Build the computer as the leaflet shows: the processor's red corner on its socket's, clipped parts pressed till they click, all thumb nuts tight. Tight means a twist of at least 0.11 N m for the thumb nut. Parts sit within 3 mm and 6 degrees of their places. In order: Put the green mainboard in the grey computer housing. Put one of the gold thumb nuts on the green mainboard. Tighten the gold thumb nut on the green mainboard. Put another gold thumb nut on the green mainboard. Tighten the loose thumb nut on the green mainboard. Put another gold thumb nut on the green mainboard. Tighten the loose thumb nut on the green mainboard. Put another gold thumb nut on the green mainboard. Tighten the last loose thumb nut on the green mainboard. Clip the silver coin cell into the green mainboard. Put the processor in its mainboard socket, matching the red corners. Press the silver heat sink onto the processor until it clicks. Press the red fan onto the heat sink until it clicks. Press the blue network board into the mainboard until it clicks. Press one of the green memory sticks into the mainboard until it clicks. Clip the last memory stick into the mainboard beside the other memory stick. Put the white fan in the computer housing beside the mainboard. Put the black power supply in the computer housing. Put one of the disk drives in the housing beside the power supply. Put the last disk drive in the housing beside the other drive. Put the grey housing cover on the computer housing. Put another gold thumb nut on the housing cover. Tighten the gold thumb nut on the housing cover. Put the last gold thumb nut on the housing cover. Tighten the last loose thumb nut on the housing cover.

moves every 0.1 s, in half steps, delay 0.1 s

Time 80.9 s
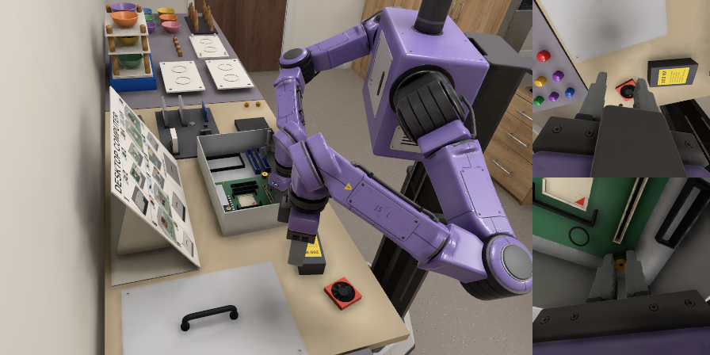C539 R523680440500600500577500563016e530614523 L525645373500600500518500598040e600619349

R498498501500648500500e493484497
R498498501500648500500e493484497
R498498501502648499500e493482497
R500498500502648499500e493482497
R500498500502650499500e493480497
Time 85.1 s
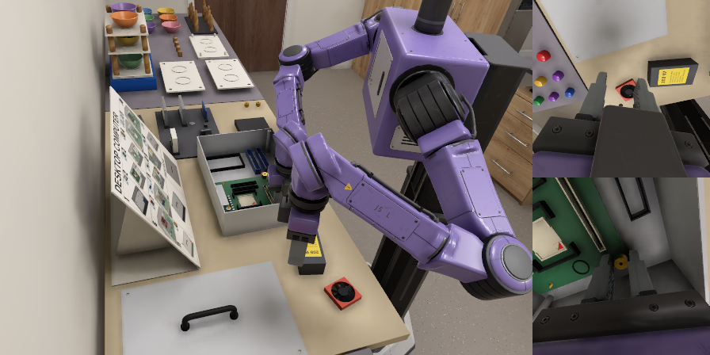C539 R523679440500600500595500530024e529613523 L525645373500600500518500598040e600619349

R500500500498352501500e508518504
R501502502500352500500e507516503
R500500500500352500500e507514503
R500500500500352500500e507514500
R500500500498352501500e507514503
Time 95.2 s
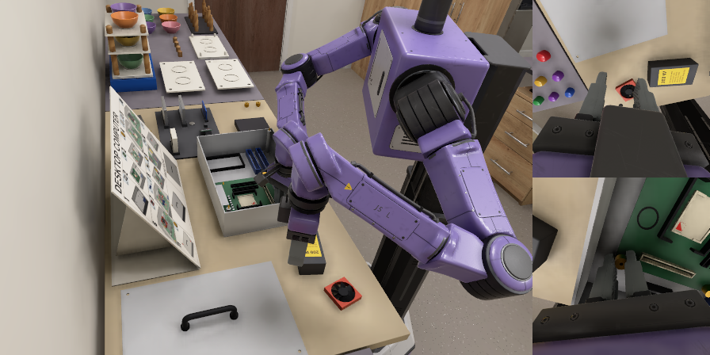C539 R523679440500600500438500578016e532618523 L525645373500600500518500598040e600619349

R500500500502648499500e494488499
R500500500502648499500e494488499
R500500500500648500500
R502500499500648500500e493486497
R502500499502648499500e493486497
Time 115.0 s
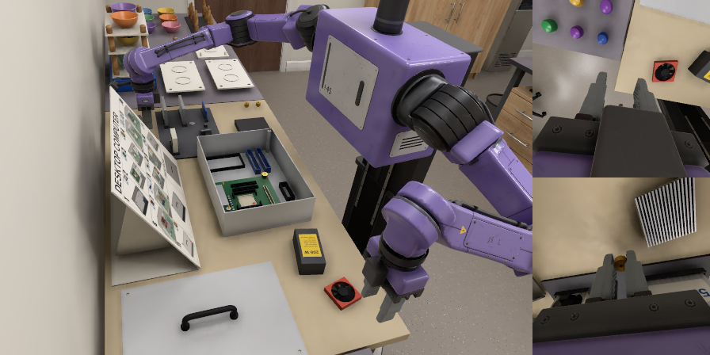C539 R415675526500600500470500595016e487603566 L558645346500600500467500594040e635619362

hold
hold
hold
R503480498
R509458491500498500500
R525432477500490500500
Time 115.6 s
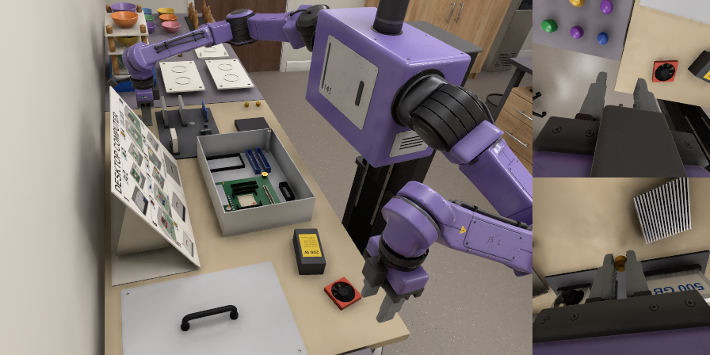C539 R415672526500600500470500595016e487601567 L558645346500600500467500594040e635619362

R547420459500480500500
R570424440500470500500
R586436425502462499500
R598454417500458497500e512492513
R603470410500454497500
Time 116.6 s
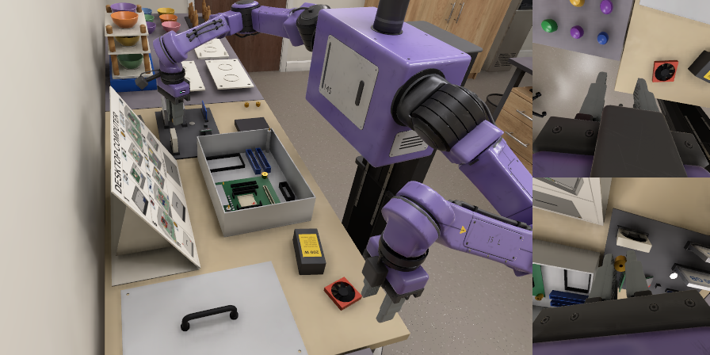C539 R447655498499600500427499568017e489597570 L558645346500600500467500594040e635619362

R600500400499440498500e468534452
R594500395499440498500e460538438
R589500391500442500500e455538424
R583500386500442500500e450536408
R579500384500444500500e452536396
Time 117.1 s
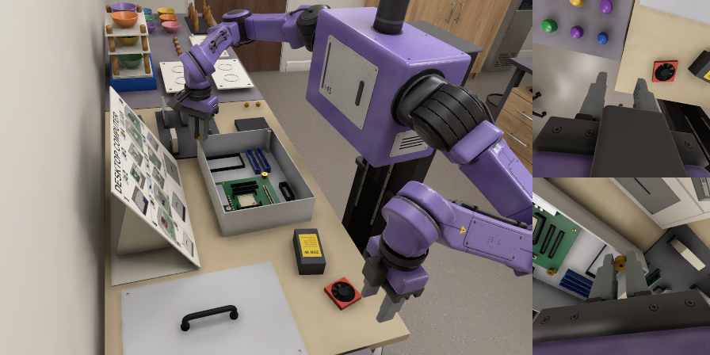C539 R467655477500600500405500532016e481604557 L558645346500600500467500594040e635619362

R572502381500444500500e455534387
R568502379499446498500e462532379
R567508377499448498500e470532373
R564516377497450500500e482532372
R564530380498454501500e496540375
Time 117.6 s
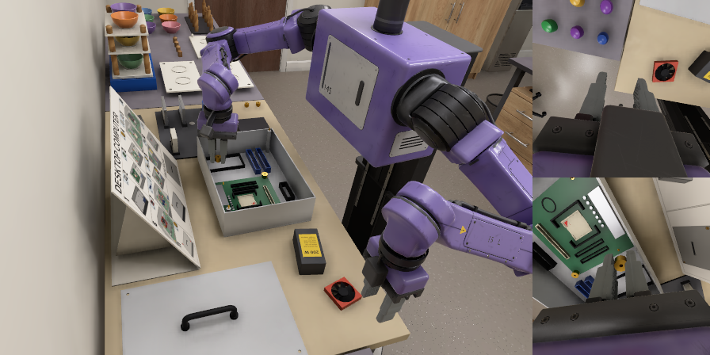C539 R481656453500600501400501494016e473611533 L558645346500600500467500594040e635619362

R558546386498458501500e510546381
R553568402498464501500e524556401
R542582422497470500500e533560427
R528582450e534556458
R514568475497490500500e528544480
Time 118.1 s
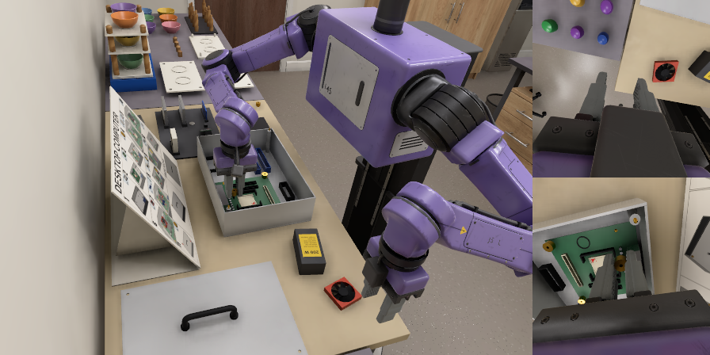C539 R492665433500600501405500469016e476618515 L558645346500600500467500594040e635619362

R504544492
hold
R500508500
hold
hold
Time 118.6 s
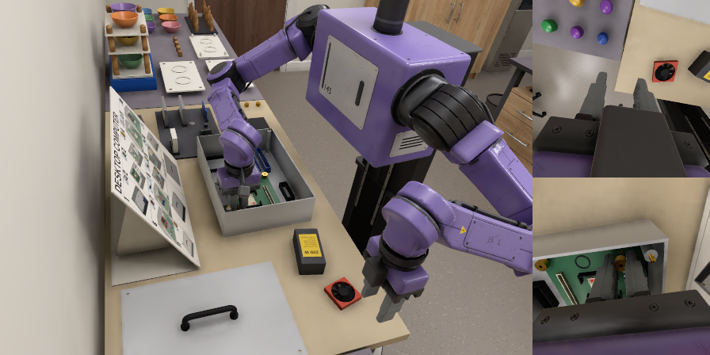C539 R493674430500600500406500465016e479624512 L558645346500600500467500594040e635619362

R498500501500490500500
R498500501500478500500
R498500501500470500500
R500502500500468500500e504506499
R500514500500478500500
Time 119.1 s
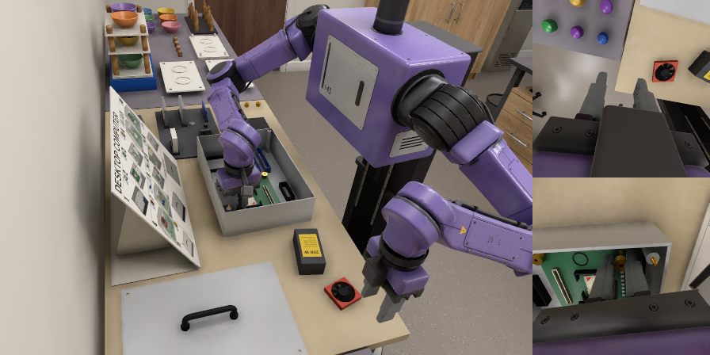C539 R493674430500600500412500452016e479624513 L558645346500600500467500594040e635619362

R500526500
R501532502500496500500
R500530500
R500520500
hold
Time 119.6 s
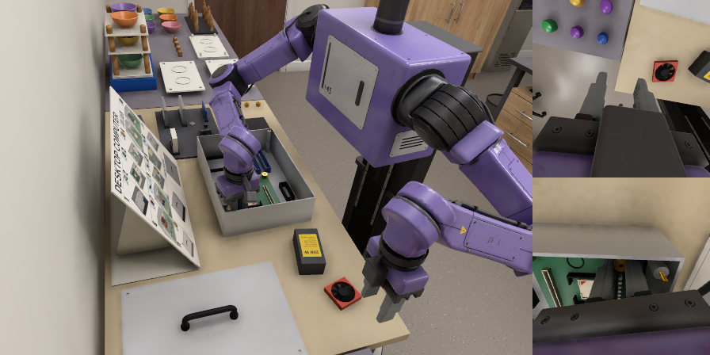C539 R493679430500600500415500448016e481626513 L558645346500600500467500594040e635619362

hold
hold
R500506500500500500500
hold
R500492500
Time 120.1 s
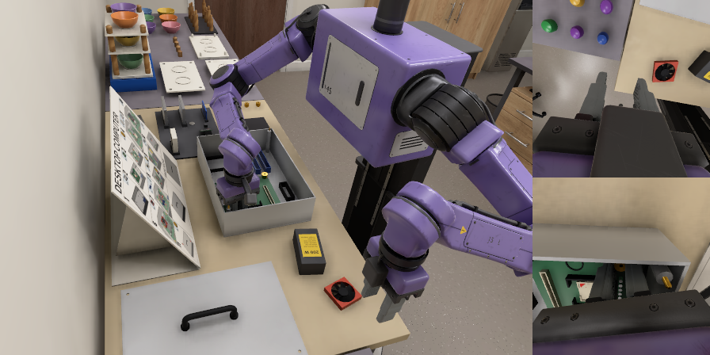C539 R494680430500600500415500447016e481627513 L558645346500600500467500594040e635619362

R499480498e497496500
R499468498e494490499
R500458500e490486497
R502458499
hold
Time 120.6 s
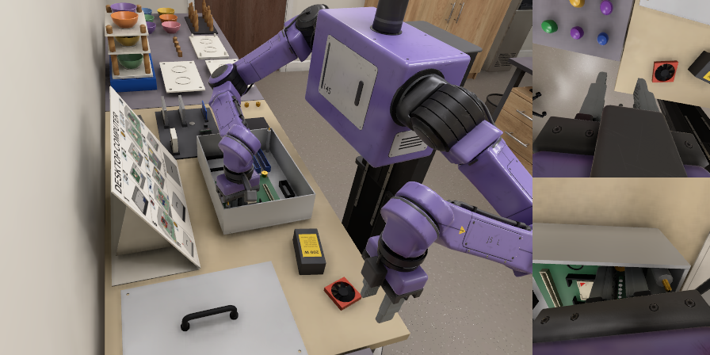C539 R493677430500600500415500448016e480626513 L558645346500600500467500594040e635619362

R500478497
hold
hold
hold
R500492497
R500498497
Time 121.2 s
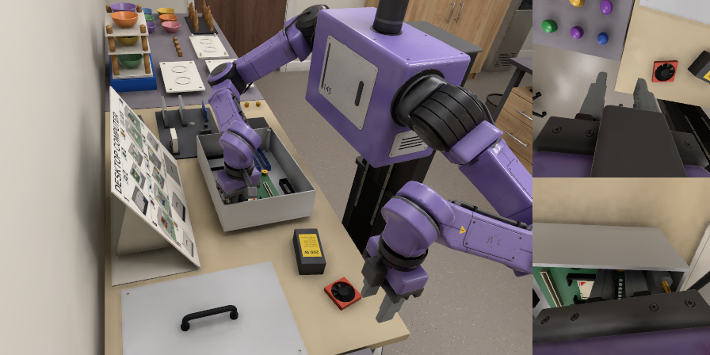C539 R493676430500600500415500448016e480625513 L558645346500600500467500594040e635619362

R500504497
R500506497
R500506497
R500498497
R499498498
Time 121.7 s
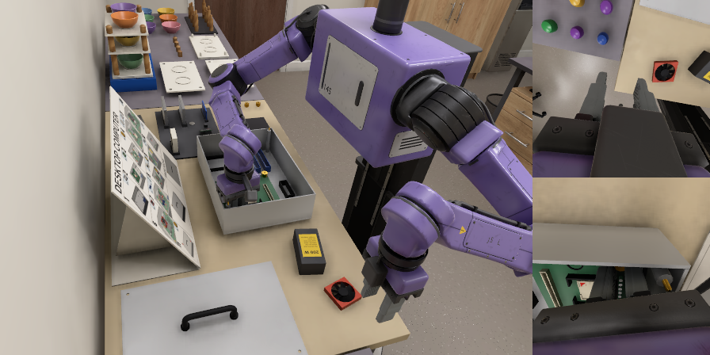C539 R493679430500600500415500447016e481626513 L558645346500600500467500594040e635619362

R500498500e507508503
R500500500e507508503
Re506506501
hold
hold
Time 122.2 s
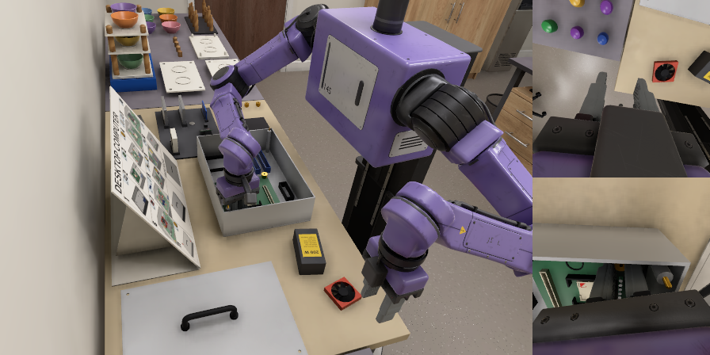C539 R493680430500600501415500447016e482628513 L558645346500600500467500594040e635619362

R500494500
R500496500499508498500
R500498500499544498500
R500498500500586500500e498498501
R500498500500620500500
R503498500500634500500e500502500
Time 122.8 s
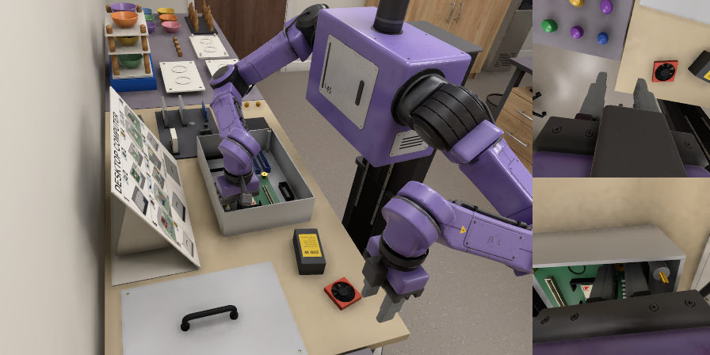C539 R493680430500600500407500465016e481627513 L558645346500600500467500594040e635619362

R503498500500640500500
R503498500500640500500e500500500
R503498500500640500500
R503498500500640500500e500500497
R502498499500642500500
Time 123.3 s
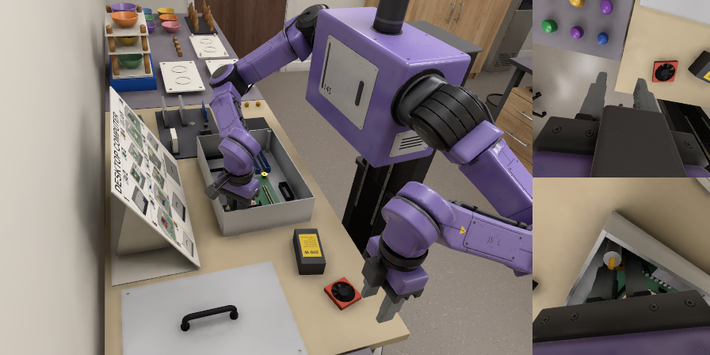C539 R493680430500600500423500564016e481626513 L558645346500600500467500594040e635619362

R503498498500642500500e499500496
R503496498500640500500
R503496498500640500500e500500497
R503496498500640500500
R503496498502640499500e499498496
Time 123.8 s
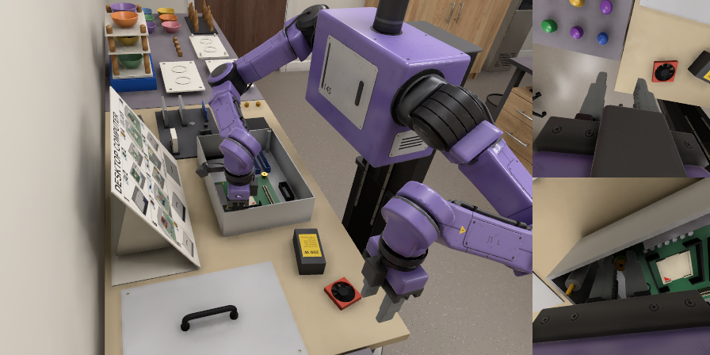C539 R493680430500600500512500599016e480626513 L558645346500600500467500594040e635619362

R502496496502640499500
R502496496500640500500e499498496
R500496497500640500500
R500496497500640500500e500498497
R500496497500640500500
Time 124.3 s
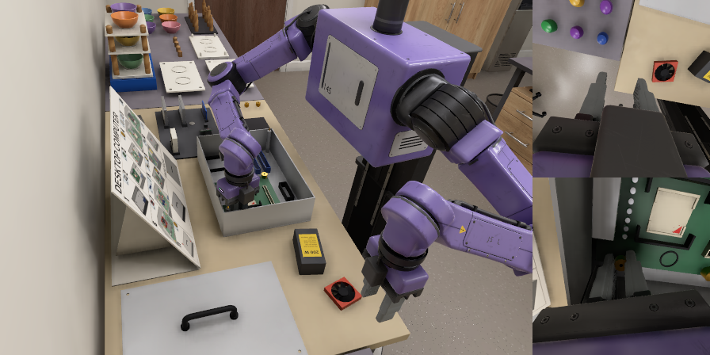C539 R493680430500600500585500553016e480625512 L558645346500600500467500594040e635619362

R500496497500642500500e499498498
R500496497500642500500
R500496497500642500500e499498498
R500496497500640500500
R499496498500640500500e499498498
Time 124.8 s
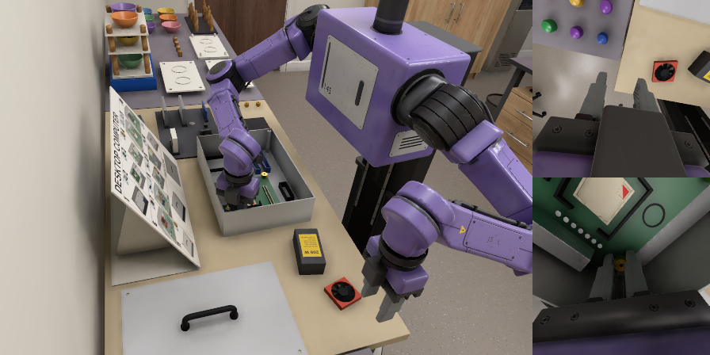C539 R493680430500600500586500449016e479623512 L558645346500600500467500594040e635619362

R499496498500640500500
R499496498500640500500e497498500
R499496498500640500500
R499496498500634500500e497496500
R499496498500596500500
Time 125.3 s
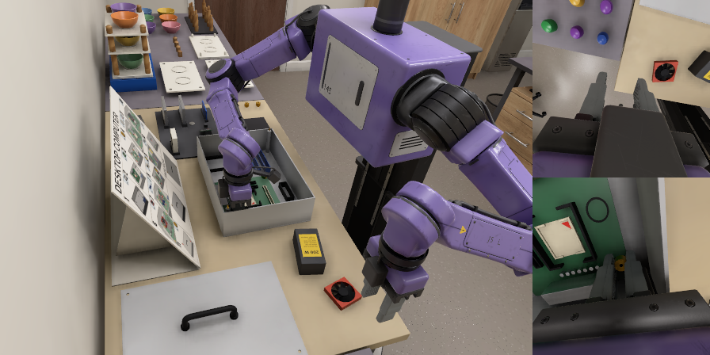C539 R493680430500600500506500400016e478622512 L558645346500600500467500594040e635619362

R499496498500554500500
hold
hold
hold
hold
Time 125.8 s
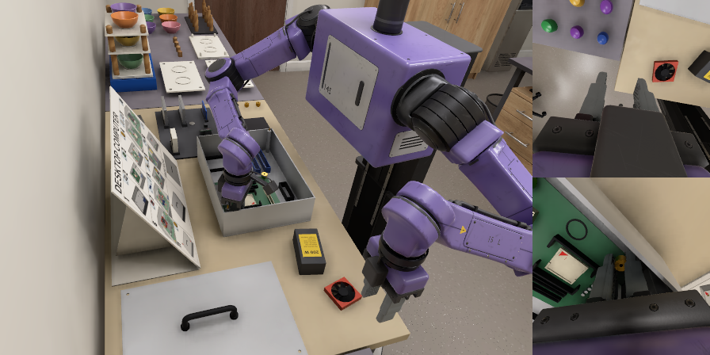C539 R493680430500600500473500404016e478622512 L558645346500600500467500594040e635619362

R499504498501500502515
R499504498500500500508
hold
hold
hold
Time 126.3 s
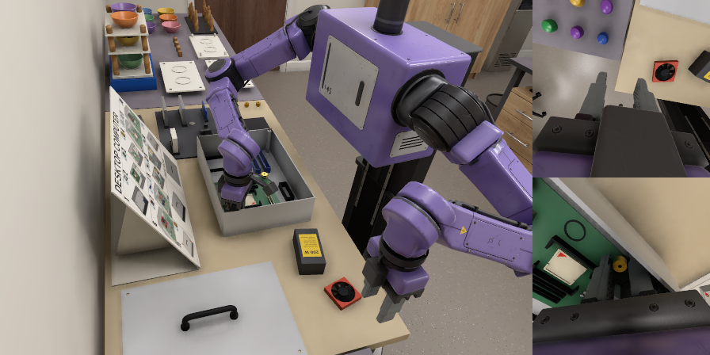C539 R493681429500600500473500404024e478622512 L558645346500600500467500594040e635619362

R501500502
R503498500500474500500
R503498500500430500500e502502499
R503498500500388500500e504506499
R501500502500364500500e506510501
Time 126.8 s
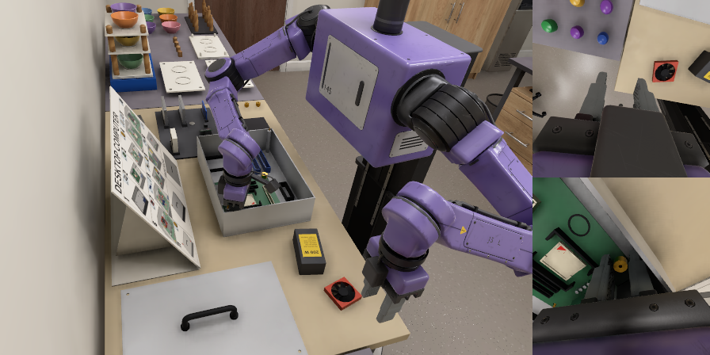C539 R493680430500600500502500400024e478622512 L558645346500600500467500594040e635619362

R500500500500356500500e506508501
R500500500498352501500e503506500
R500500500500352500500e504506499
R500500500500352500500e504506502
R500500500500352500500e504506499
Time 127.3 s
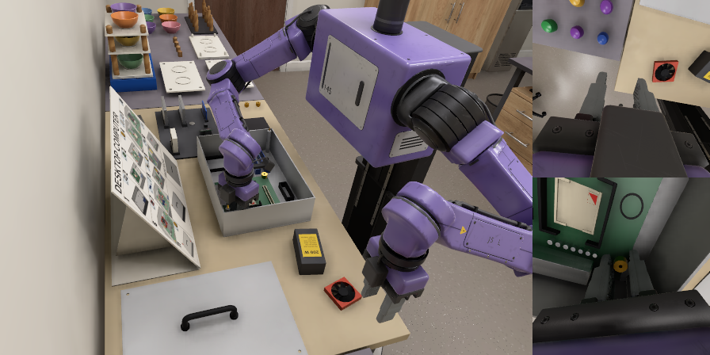C539 R493680430500600500586500450024e479624512 L558645346500600500467500594040e635619362

R500500500500352500500e503504500
R500500500500352500500e503506500
R500500500500352500500e503506500
R500500500500352500500e504506502
R500500500500352500500e504506502
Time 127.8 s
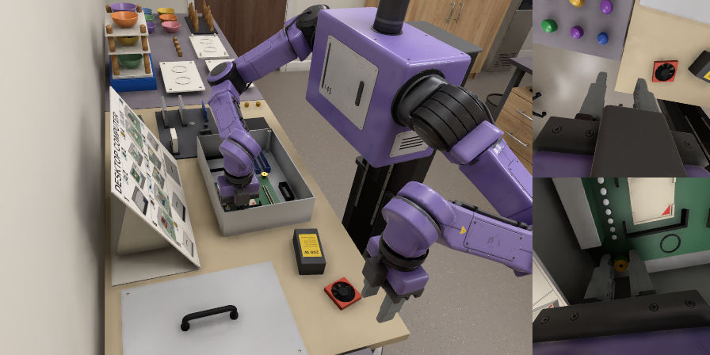C539 R493681430500600500587500549024e480625512 L558645346500600500467500594040e635619362

R500498500500352500500e504506502
R500500500500352500500e504506502
R500500500500352500500e504504502
R500500500500352500500e504504502
R500500500500352500500e504504502
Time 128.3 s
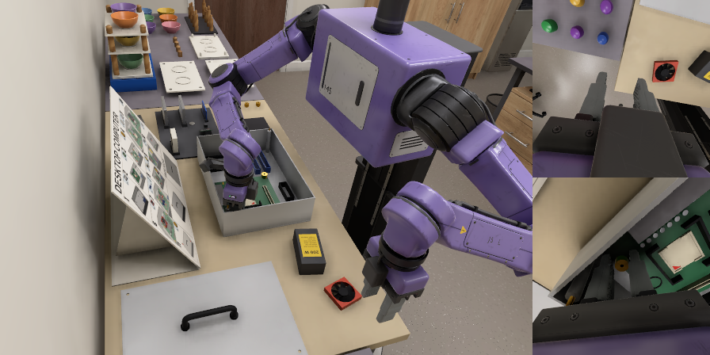C539 R493680429500600500501500600024e481626512 L558645346500600500467500594040e635619362

R500500500500352500500e504506502
R498500501500352500500e504506502
R498500501500352500500e502506503
R500500500500352500500e501504502
R501500502499352498500e501504502
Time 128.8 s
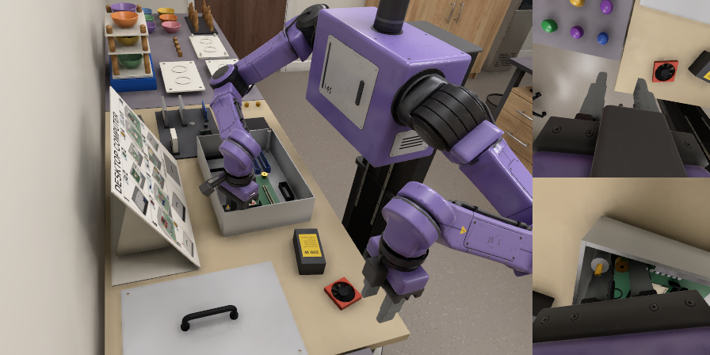C539 R493680430500600500414499551024e481627513 L558645346500600500467500594040e635619362

R500500500499352498500e503504500
R500500500499352498500e504504502
R500500500500378500500
R500500500500422500500
hold
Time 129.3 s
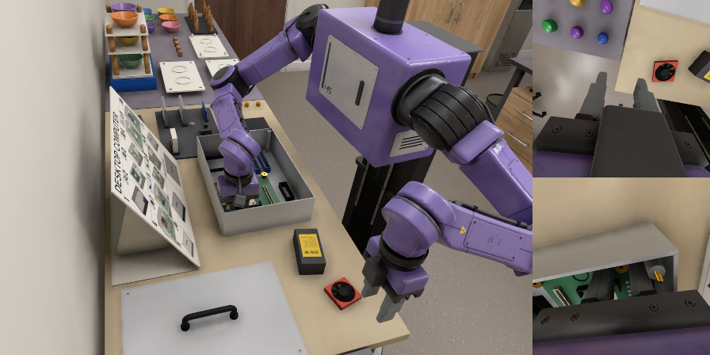C539 R493681430500600500407500463024e482627513 L558645346500600500467500594040e635619362

hold
R500500500500498500500
hold
R500498500500500500476
hold
hold
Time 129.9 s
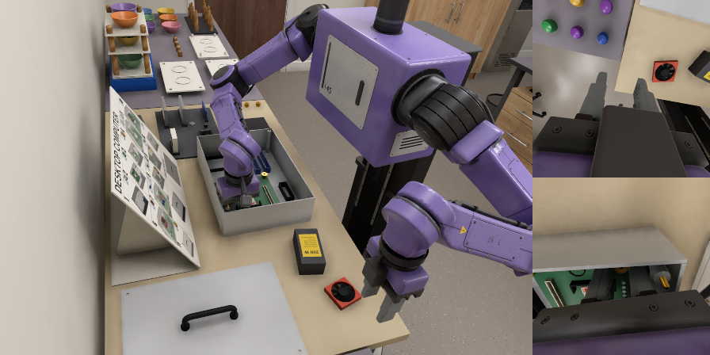C539 R493680429500600500409500458016e482627513 L558645346500600500467500594040e635619362

hold
R500500500500526500500e503506500
R500500500500570500500e503504500
R500500500500612500500e501502502
R500500500500636500500e498498501
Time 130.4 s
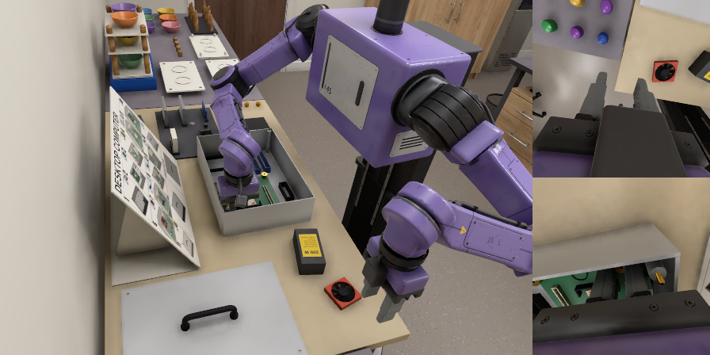C539 R493681429500600500401500486016e482627513 L558645346500600500467500594040e635619362

R501500502500644500500e497496500
R501500502500646500500e496496501
R501500502500648500500e497494500
R501500502501648502500e497496500
R503498500501648502500e498496497
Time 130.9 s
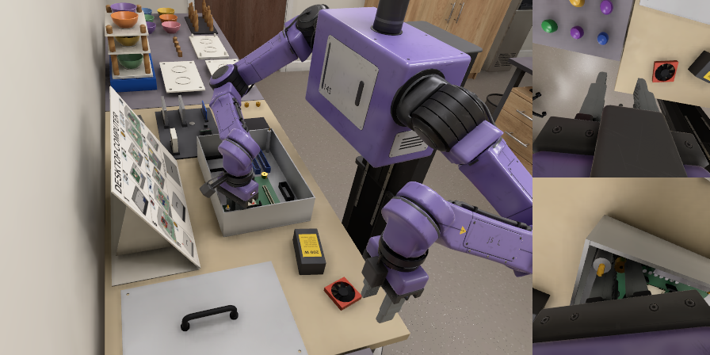C539 R493681430500600500437500578016e481627513 L558645346500600500467500594040e635619362

R503498500500648500500
R503498500500648500500e496494498
R503498500500648500500e496494498
R504498499500648500500e499498498
R503498498500648500500e498496497
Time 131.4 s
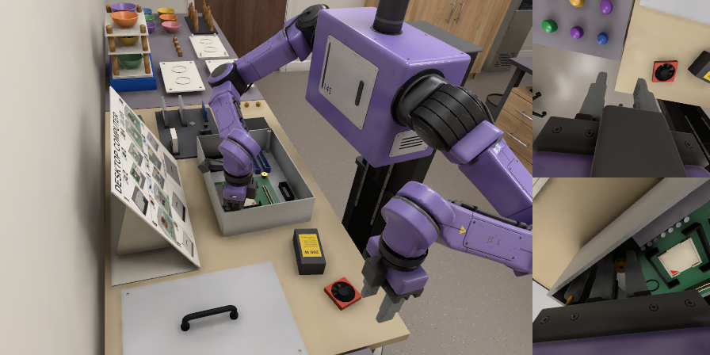C539 R493681430500600500535500594016e480626513 L558645346500600500467500594040e635619362

R503498498500648500500e498494497
R503498498500648500500e498494497
R503498498500648500500e496494498
R502498496500648500500e495494496
R502498496500648500500e495494496
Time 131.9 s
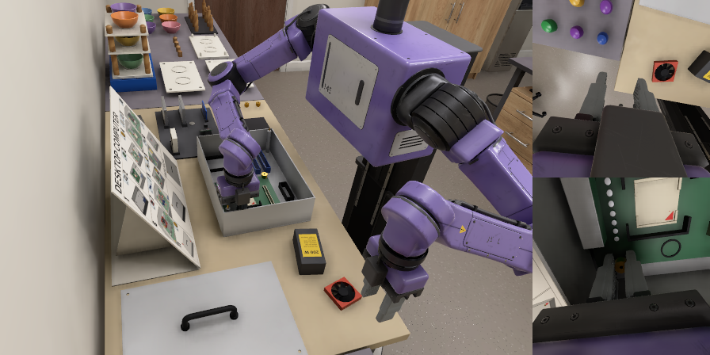C539 R493681430500600500599500516016e480624513 L558645346500600500467500594040e635619362

R502498496500648500500e496494498
R500498497500648500500e496494498
R500498497500648500500e496494498
R500498497500648500500e496492498
R500498497500648500500e496492498
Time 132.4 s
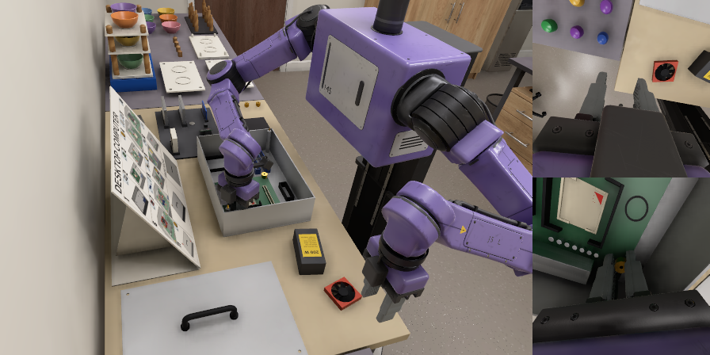C539 R494681430500600500564500423016e479623513 L558645346500600500467500594040e635619362

R499498498500648500500e496492498
R499498498500648500500e496492498
R499498498500622500500
R499498498500578500500
R499498498500536500500
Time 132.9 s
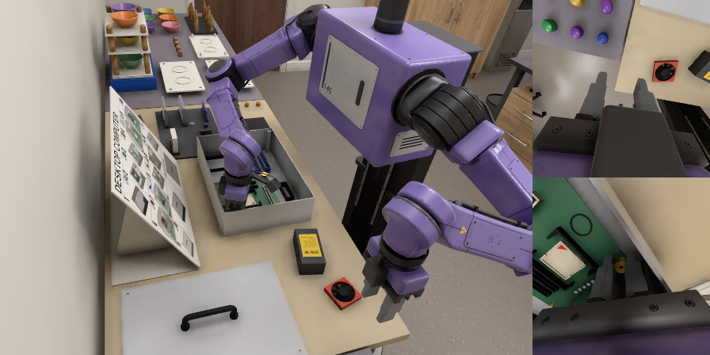C539 R494681430500600500482500402016e478622512 L558645346500600500467500594040e635619362

hold
hold
hold
R499498498500500500515
R499498498500500500508
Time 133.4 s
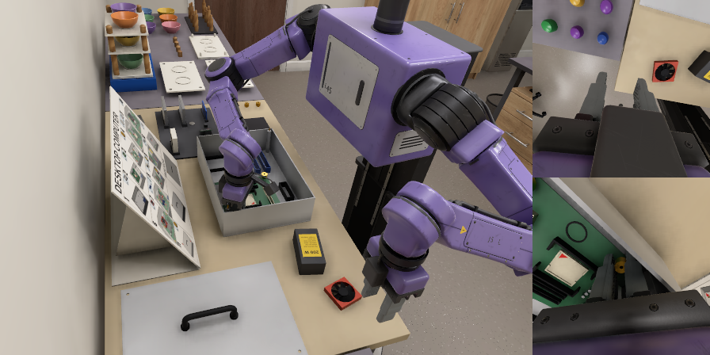C539 R493681430500600500472500404028e478621512 L558645346500600500467500594040e635619362

hold
hold
R500500503500492500500
R500500503500454500500e503508500
R501500502500408500500e506510501
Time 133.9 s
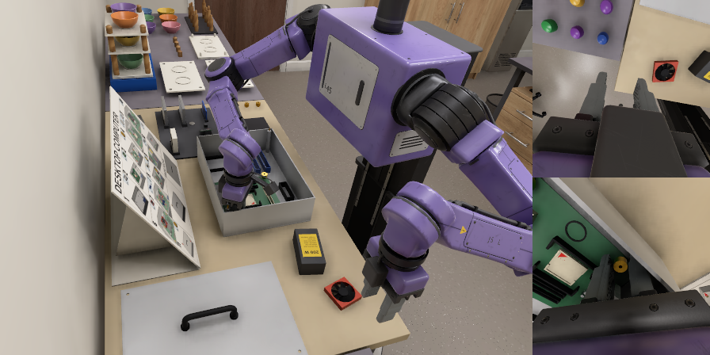C539 R493680430500600500478500402024e478621512 L558645346500600500467500594040e635619362

R500500500500372500500e506512501
R500500500500358500500e504508499
R500500500500354500500e504506499
R500500500500352500500e504506499
R500500500500352500500e504506499
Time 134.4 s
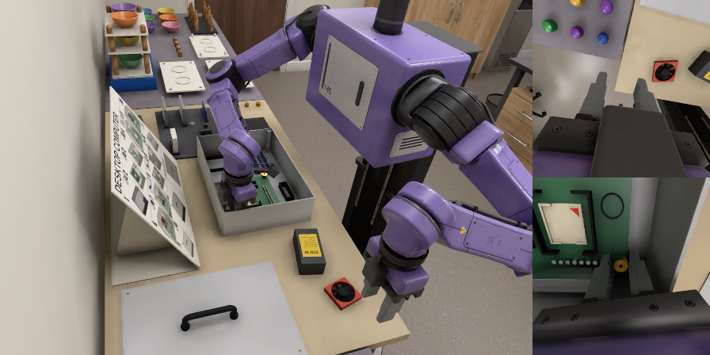C539 R493680430500600500567500425024e479623512 L558645346500600500467500594040e635619362

R500500500500352500500e504506499
R500500500500352500500e503506500
R500500500500352500500e503506500
R500500500500352500500e503506500
R500500500500352500500e504506502
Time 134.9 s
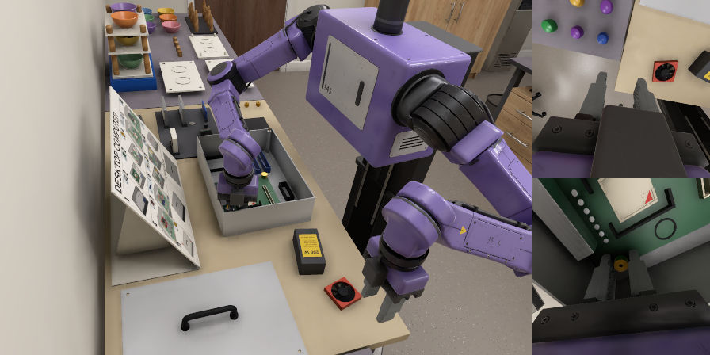C539 R493680430500600500598500520024e480625512 L558645346500600500467500594040e635619362

R500500500500352500500e506506501
R500500500500352500500e504506502
R501500502500352500500e504506502
R501500502500352500500e503504500
R500500500500352500500e504504502
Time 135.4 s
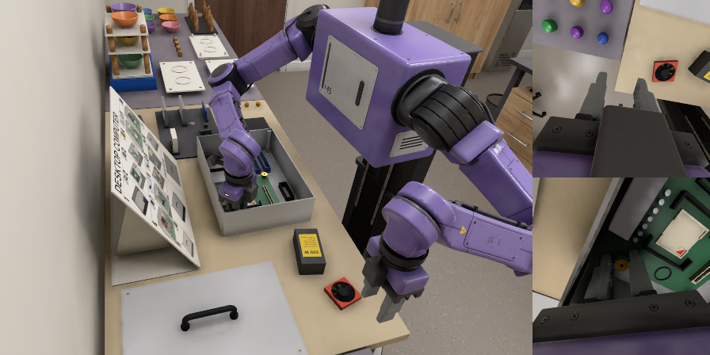C539 R494680430500600500532500595024e481626512 L558645346500600500467500594040e635619362

R500500500500352500500e503504500
R500500500500352500500e503506500
R500500500500352500500e504506502
R500500500499352498500e504506502
R500500500499352498500e504504502
